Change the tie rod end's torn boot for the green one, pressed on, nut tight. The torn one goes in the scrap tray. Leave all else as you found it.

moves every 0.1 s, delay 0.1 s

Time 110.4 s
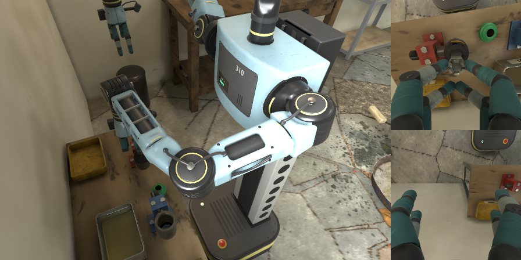C546 R433610467500600500540500408112t519434631i519566631m481566631r481434631e495559512 L450654380500600500525500403018t519518631i519483631m481493627r481506627e500609323

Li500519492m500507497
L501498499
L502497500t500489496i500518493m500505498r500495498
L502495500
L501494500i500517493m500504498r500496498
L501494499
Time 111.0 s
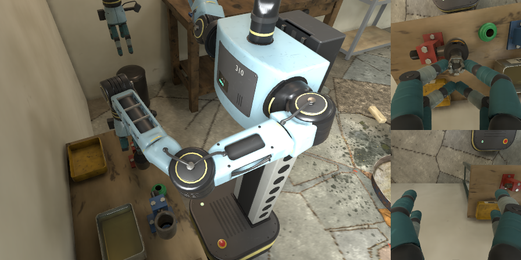C546 R433610467500600500540500408112t519434631i519566631m481566631r481434631e495559512 L450652380500600500525500403018t519518631i519483631m481494627r481506627e500609323

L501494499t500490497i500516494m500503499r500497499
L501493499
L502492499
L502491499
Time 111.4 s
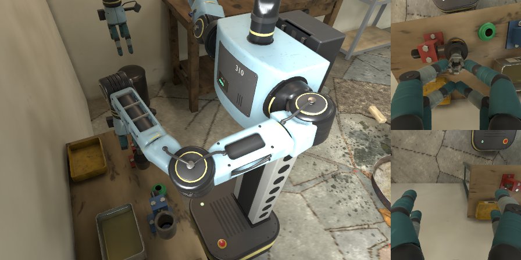C546 R433610467500600500540500408112t519434631i519566631m481566631r481434631e495559512 L450650380500600500525500403018t519518631i519483631m481493627r481506627e500608323

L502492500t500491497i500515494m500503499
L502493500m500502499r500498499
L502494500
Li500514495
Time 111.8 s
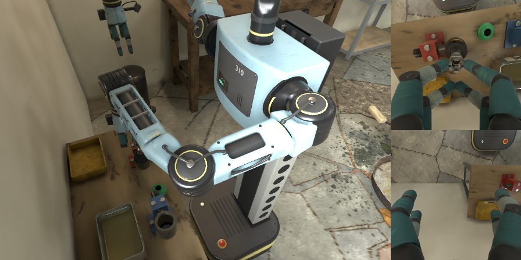C546 R433610467500600500540500408112t519434631i519566631m481566631r481434631e495559512 L450648380500600500525500403018t519518631i519483631m481493627r481507628e500607323

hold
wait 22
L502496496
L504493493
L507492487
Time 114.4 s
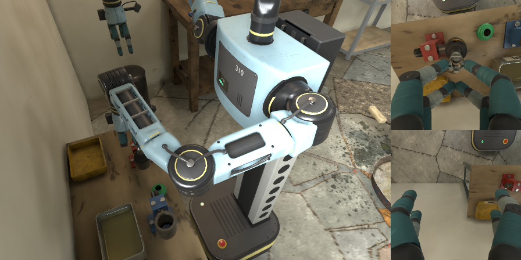C546 R433610467500600500540500408112t519434631i519566631m481566631r481434631e495559512 L450647379500600500525500403018t519518631i519483631m481493627r481507628e500606322

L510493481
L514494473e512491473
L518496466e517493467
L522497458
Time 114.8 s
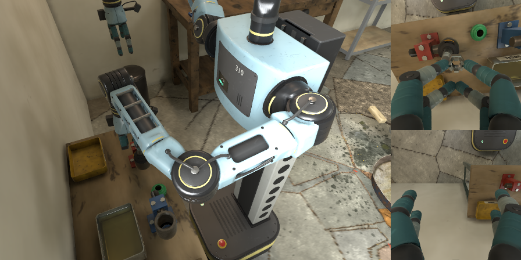C546 R433610467500600500540500408112t519434631i519566631m481566631r481434631e495559512 L453645373500600500525500403018t519518631i519483631m481493627r481507628e503605314

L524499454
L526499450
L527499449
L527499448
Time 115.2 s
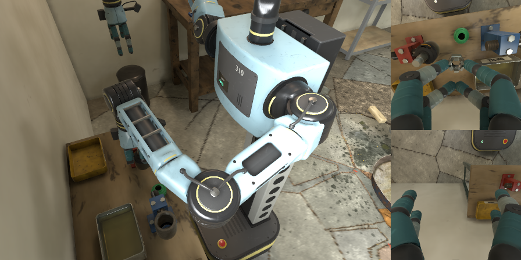C546 R433610466500600500540500408112t519434631i519566631m481566631r481434631e495559512 L460645360499600500525500403019t519518631i519483631m481493627r481507628e510605304

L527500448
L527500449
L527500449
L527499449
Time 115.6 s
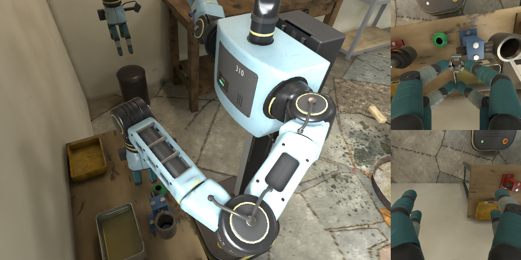C546 R433610467500600500540500408112t519434631i519566631m481566631r481434631e495560512 L468645344499600500525500403019t519518631i519483631m481493627r481507628e523605292

L527499448
L527500448
L526501449
L525501450
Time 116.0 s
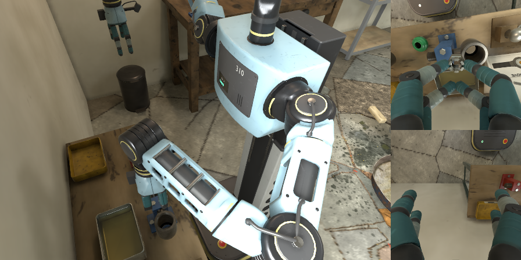C546 R433610466500600500540500408112t519434631i519566631m481566631r481434631e495560512 L476645327500600500525500403019t519518631i519483631m481493627r481507628e538604284

L525500451
L524500454
L522499458
L519499464
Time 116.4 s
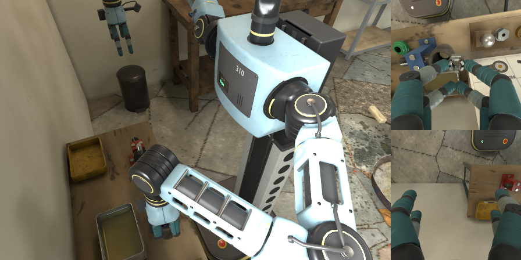C546 R433610466500600500540500408112t519434631i519566631m481566631r481434631e495560512 L484645309500600500525501403019t519518631i519483631m481493627r481507628e556602280

L516500470
L513500476
L510500482
hold
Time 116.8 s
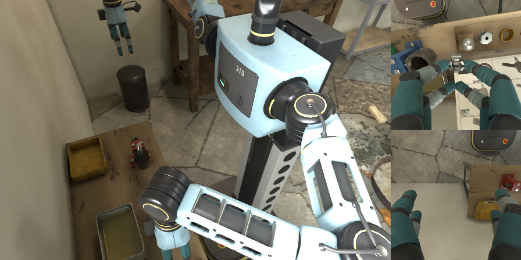C546 R433610466500600500540500408112t519434631i519566631m481566631r481434631e495560512 L489645300500600500525500403019t519518631i519483631m481493627r481507628e563600279

hold
hold
L501499499
hold
L501499500
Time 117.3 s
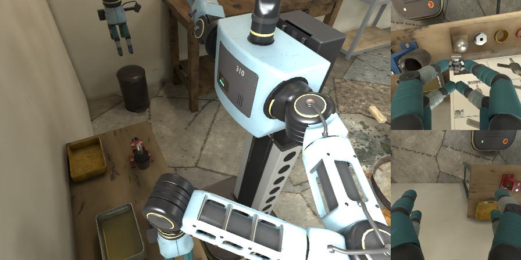C546 R433610466500600500540500408112t519434631i519566631m481566631r481434631e495559512 L490645298500600500525500403019t519518631i519483631m481493627r481507628e564600279

hold
hold
L500500501
hold
L501500501
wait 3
R501500501
R501503501498501500500
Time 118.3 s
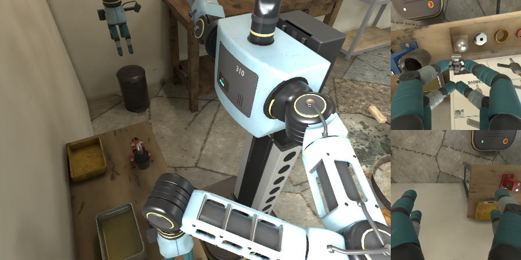C546 R433610466500600500540500408112t519434631i519566631m481566631r481434631e495559512 L490645298500600500525500403019t519518631i519483631m481493627r481507628e563600279

R500508502495502499500e497514507
R499515501492503498500e495526512
R498523499489503496500e490539515
R498531491486502494500e485550515
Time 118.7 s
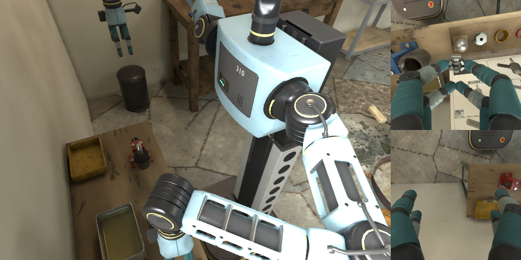C546 R433613466502600494538494408112t519434631i519566631m481566631r481434631e494566515 L490645298500600500525500403019t519518631i519483631m481493627r481507628e563600279

R498538479483499493500e478560511 L500499501
R498542463482496492500e470567504
R499543444483491492500
R503539424486486492500e449568477 Le499501499
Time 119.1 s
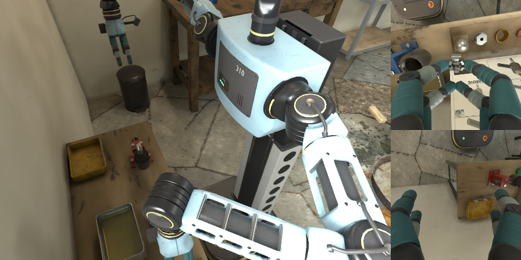C546 R432624461508597478537476410112t519434631i519566631m481566631r481434631e489581518 L490645298500600500525500403019t519518631i519483631m481493627r481507628e563600279

R508532408489481494500e442559462
R515522396493476497500e436546445
R523513391498472501500e436530433
R531505394502470506500e440513424
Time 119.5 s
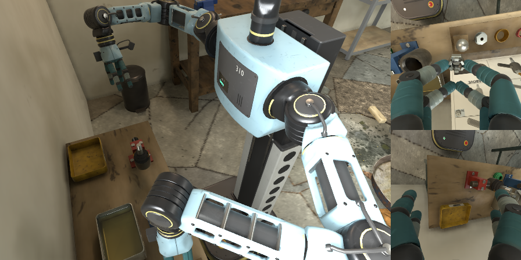C546 R433635434522592467550461423112t519434631i519566631m481566631r481434631e471601508 L490645298500600500525500403019t519518631i519483631m481493627r481507628e563600279

R536500402506469511500e448497421
R539497415509471515500e458485422
R537496429511474517500e468476425
R533496444511477518500e478470432
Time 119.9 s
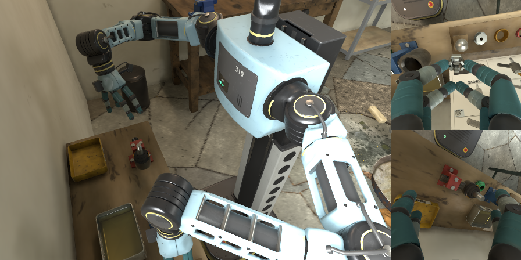C546 R443637401523595481576470442112t519434631i519566631m481566631r481434631e453604483 L490645298500600500525500403019t519518631i519483631m481493627r481507628e563600279

R527497458510481518500e486470443
R520498471508485516500e493474456
R514499482506490512500e497480470
R508499491503494508500
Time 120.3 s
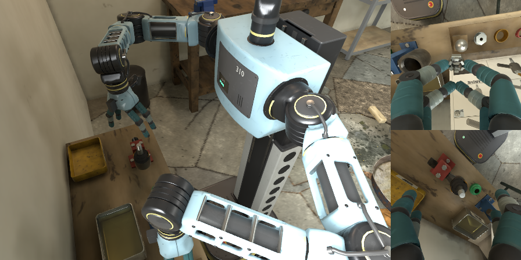C546 R452636385507600497591492460112t519434631i519566631m481566631r481434631e447594463 L490645297500600500525500403019t519518631i519483631m481493627r481507628e563600279

R504499496
hold
R501499501500500500500
hold
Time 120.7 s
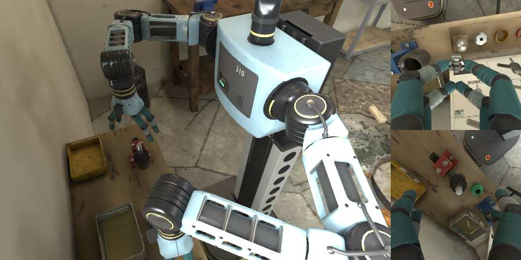C546 R454636383500600500593500464112t519434631i519566631m481566631r481434631e446591459 L490645298500600500525500403019t519518631i519483631m481493627r481507628e563600279

L501499501
hold
hold
hold
R501499503
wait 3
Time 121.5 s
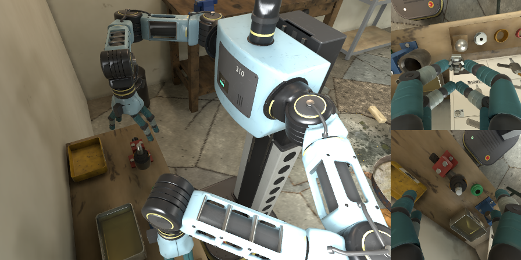C546 R454636383500600500593500464112t519434631i519566631m481566631r481434631e446591459 L490645298500600500525500403019t519518631i519483631m481493627r481507628e563600279

Li501514495
Li501514495
R501500501t500504500i500495500m500495500r500504500 Li501514495
R501502500t500512500i500488500m500488500r500512500 Li501514495
R501504499t500512500 Li501514495
R501507499t500511500i500489500m500489500r500511500 Li501514495
R501510499t500511500i500489500m500489500r500510500 Li501514495
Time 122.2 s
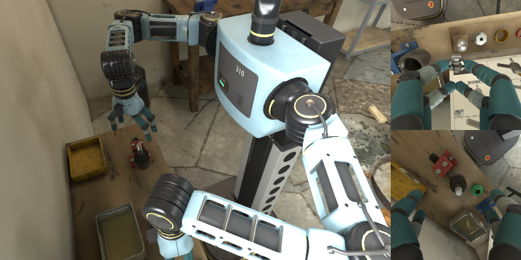C546 R454637383500600500593500464094t519446631i519555631m481555631r481445632e446592458 L490645298500600500525500403019t519518631i519483631m481493627r481507628e563600279

R502514499t500511500i500489500m500489500r500511500 Li501514495
R502517498t500511500i500489500m500489500r500511500 Li501514495
R502520498t500510500i500489500m500489500r500511500 Li501514495
R502520497t500504500i500496500m500496500r500509500 Li501514495
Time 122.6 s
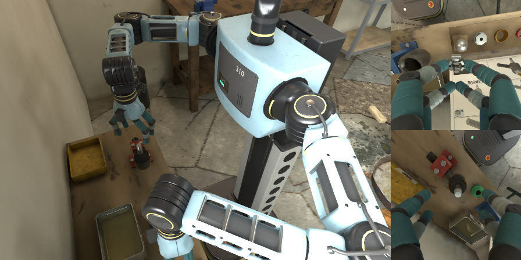C546 R454642382500600500593500464069t519459631i519543632m481543632r481456632e446594458 L490645298500600500525500403019t519518631i519483631m481493627r481507628e563600279

R501521498t500504500i500496500m500496500r500504500 Li501514495
R502521499r500502499 Li501514495
R502521500t500511498i500483498m500483498r500515498 Li501514495
R501521500t500503499i500496499m500496499r500504499 Li501514495
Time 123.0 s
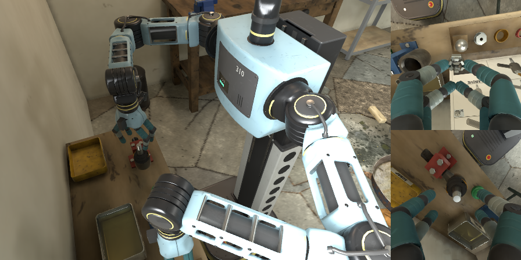C546 R455649381500600500593500464058t519464631i519538632m481538632r481463631e446597457 L490645298500600500525500403019t519518631i519483631m481493627r481507628e563600279

R501521501t500498500i500500499m500500499r500499500 Li501514495
R501521501i500506500m500506500 Li502514495
R501521501 Li502514495
R501521501t500499500 Li502514495
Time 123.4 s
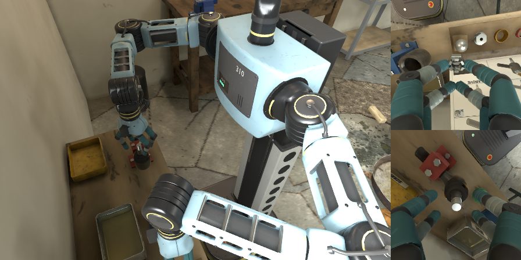C546 R455655381501600500593500464054t519465631i519534631m481534631r481466631e446599457 L490645298500600500525500403019t519518631i519483631m481493627r481507628e563600279

R501520502 Li502514495
R501520502 Li502514495
R501518502 Li502514495
R500516501 Li502514495
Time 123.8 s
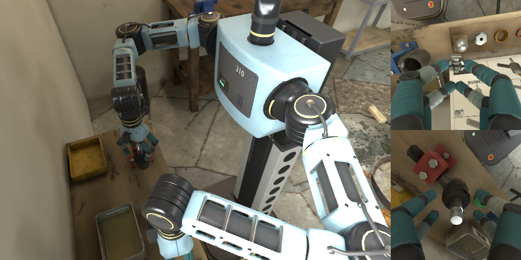C546 R455662381501600500593500464056t519464631i519536631m481536631r481464631e447602457 L490645298500600500525500403019t519518631i519483631m481493627r481507628e563600279

R500512501 Li502514495
R500510501 Li502514495
Li502514495
Li502514495
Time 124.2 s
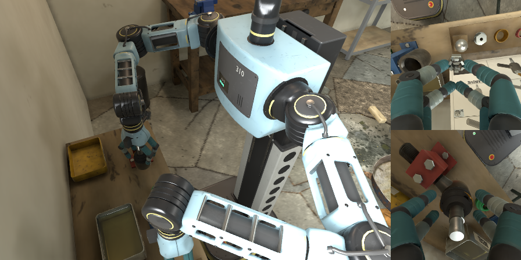C546 R455667381501600500593500464056t519464631i519536631m481536631r481464631e447605457 L490645298500600500525500403019t519518631i519483631m481493627r481507628e563600279

Li502514495
Li502514495
Li502514495
Li502514495
R501500501t500511500i500489500m500489500r500511500 Li502514495
R502501501t500512500i500488500m500488500r500512500 Li502514495
R503501501t500512500i500488500m500488500r500512500 Li502514495
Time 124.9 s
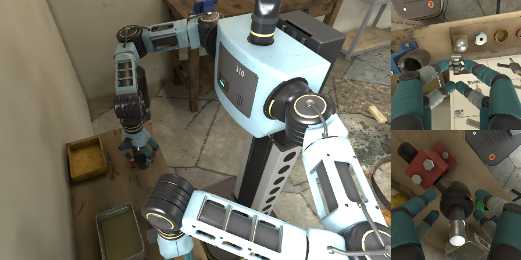C546 R455667381500600500593500464053t519466631i519535631m481535631r481465631e447605457 L490645298500600500525500403019t519518631i519483631m481493627r481507628e563600279

Rt500503499i500495499m500495499r500505499 Li502514495
Rt500512496i500481494m500481494r500519494 Li502514495
Rt500524490i500465484m500465484r500535483 Li502514495
Rt500526489i500464482m500464482r500538481 Li502514495
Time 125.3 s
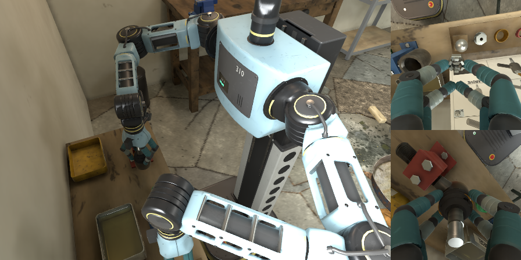C546 R455667381500600500593500464034t519475631i519525631m481525631r481474631e447605457 L490645298500600500525500403019t519518631i519483631m481493627r481507628e563600279

Rt500522492i500469486m500469486r500533485 Li502514495
Rt499523492i500467485m500467485r500534484 Li502514495
Rt499525489i500463481m500463481r500538480 Li502514495
Rt499528487i500459477m500460477r500542476 Li502514495
Rt500530486i500458475m500458475r500543474 Li502514495
Li502514495
Li502514495
Li502514495
Li502514495
Li502514495
Li502514495
Li502514495
R501498502 Li502514495
R501497502 Li502514495
R501496502 Li502514495
R501495502 Li502514495
R502494502 Li502514495
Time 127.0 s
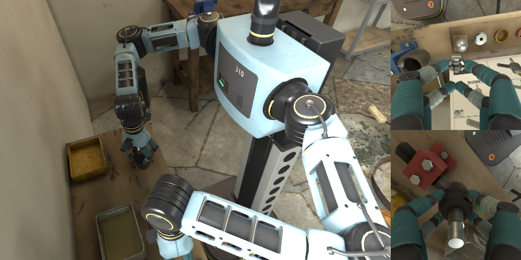C546 R455668381501600500593499464031t520477630i519524630m481523630r481476630e447605457 L490645297500600500525500403019t519518631i519483631m481493627r481507628e564600279

R502493502 Li502514495
R501495502t499524491i501463481m501463481r501538481 Li502514495
R501495502t499523491i501465482m501465482r501536482 Li502514495
R501495502i501465483m501466483 Li502514495
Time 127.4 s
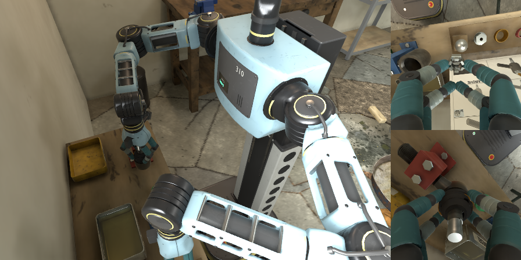C546 R455666381500600500593500464031t520477630i519524630m481523630r481476630e447604457 L490645297500600500525500403019t519518631i519483631m481493627r481507628e564600279

R501496501t499520493i501469486m501469486r501532485 Li502514495
R501496501i501469486m501469486r501532485 Li502514495
R501496500i501468486m501469486r501532486 Li502514495
R501496501 Li502514495
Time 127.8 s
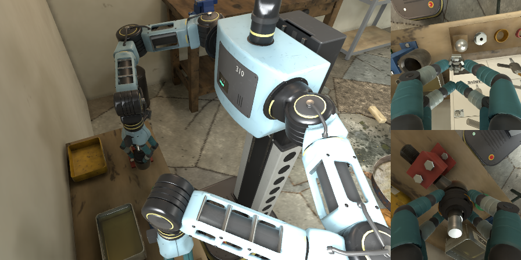C546 R455665381500600500593500464031t519477630i519524630m481524630r481476630e447604457 L490645298500600500525500403019t519518631i519483631m481493627r481507628e564600279

R500496501 Li502514495
Li502514495
R500498501 Li502514495
Li502514495
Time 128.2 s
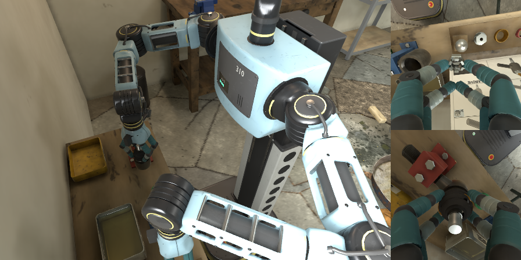C546 R455664381500600500593500464031t519477630i519524630m481524630r481476630e447603457 L490645298500600500525500403019t519518631i519483631m481493627r481507628e563600279

Li502514495
R501499501t499520493i501468486m501469486r501532485 Li502514495
Ri501468486m501469486r501532485 Li502514495
R501498501i501468486m501469486r501532485 Li502514495
R501496501i501468486m501469486r501532486 Li502514495
R501493501i501468486m501469486r501532486 Li502514495
R500490501i501468486m501469486r501532485 Li502514495
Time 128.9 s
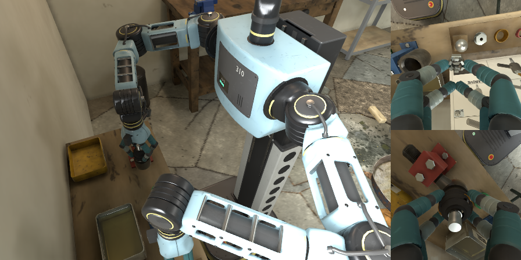C546 R455663381500600500593500464031t519476630i519524630m481524630r481476630e447603457 L490645298500600500525500403019t519518631i519483631m481493627r481507628e563600279

R500487501i501468486m501469486r501532485 Li502514495
R500485501i501468486m501469486r501532485 Li502514495
R500483501i501468486m501469486r501532485 Li502514495
R501482501i501468486m501469486r501532485 Li502514495
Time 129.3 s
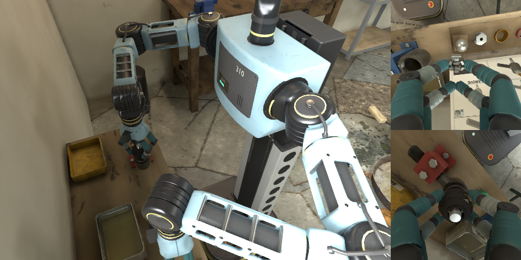C546 R455658380500600500593500464031t519476630i519524630m481524630r481476630e447601457 L490645298500600500525500403019t519518631i519483631m481493627r481507628e563600279

R501482501i501468486m501469486r501532485 Li502514495
R501482502i501468486m501469486r501532485 Li502514495
R500482502i501468485m501469485r501532485 Li502514495
R500481502i502468485m502469485r502532485 Li502514495
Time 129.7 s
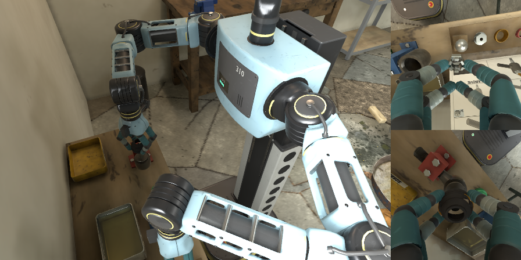C546 R455653381500600500593500464031t519476630i519524630m481524630r481476630e446599457 L490645298500600500525500403019t519518631i519483631m481493627r481507628e563600279

R498482502i502468485m502469485r502532485 Li502514495
R495483502500502500500i502468486m502469486r502532485 Li502514495
R490486503500504500500i502468485m502469485r502532485 Li502514495
R484489504500507500500i502468485m502469485r502532485 Li502514495
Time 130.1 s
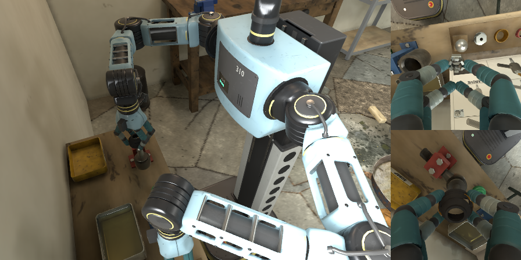C546 R454647381500600500593500463031t519476630i519524630m481524630r481476630e446597457 L490645298500600500525500403019t519518631i519483631m481493627r481507628e563600279

R476493506500509500500i502468485m502469485r502532485 Li503514495
R467498509500512500500i502468485m502469485r502532485 Li503514495
R460502512500515501500i502468485m502469485r502532485 Li503514495
R456506514500517501500i502468485m502469485r502532485 Li503514495
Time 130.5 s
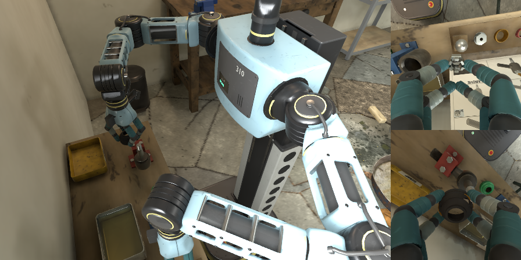C546 R446646383501600500588499453031t519476630i519524630m481524630r481476630e446596459 L490645298500600500525500403019t519518631i519483631m481493627r481507628e563600279

R455508515500517501500i502468485m502469485r502532485 Li503514495
R456509515500517500500t499523491i502464482m502465482r502536482 Li503514495
R458510513500517500500t499526489i502461478m502461478r502540478 Li503514495
R460512512500518501500t499529487i502457474m502458474r502543474 Li503514495
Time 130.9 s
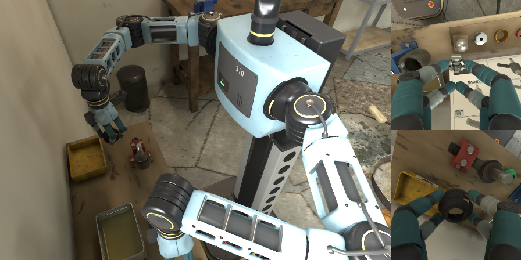C546 R429649387501600500576499435031t519477630i519524630m481523630r481476630e447597462 L490645298500600500525500403019t519518631i519483631m481493627r481507628e564600279

R461516511500518501500i502457474m502458474r502543474 Li503514495
R461520510500518501500i502457474m502458474r502543474 Li503514495
R461524510500518501500i502457474m502458474r502543474 Li503514495
R463528509500518501500i502457474m502458474r502543474 Li503514495
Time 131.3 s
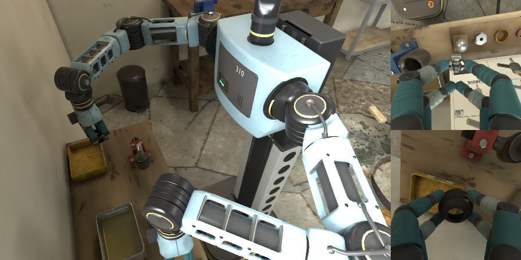C546 R418654390501600500564499423031t519477630i519524630m481523630r481476630e447599461 L490645298500600500525500403019t519518631i519483631m481493627r481507628e564600279

R466532509500517501500i502457474m502458474r502543474 Li503514495
R469535508500515502500i502457474m502458474r502543474 Li503514495
R473537507500513502500i502457474m502458474r502543474 Li503514495
R477539506500511502500i502457474m502458474r502543474 Li503514495
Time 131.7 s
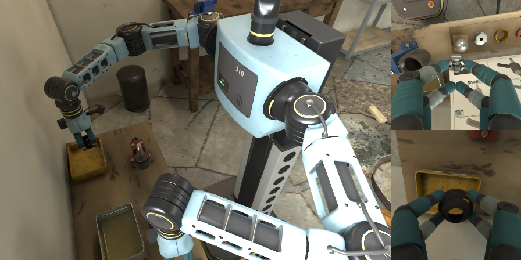C546 R406664393501600500548500412031t519477630i519524630m481523630r481476630e447602458 L490645298500600500525500403019t519518631i519483631m481493627r481507628e564600279

R482541504500508501500i502457474m502458474r502543474 Li503514495
R487543502499505501500i502457474m502458474r502543474 Li503514495
R491543501499503501500i502457474m502458474r502543474 Li503514495
R495540501i502457474m502458474r502543474 Li503514495
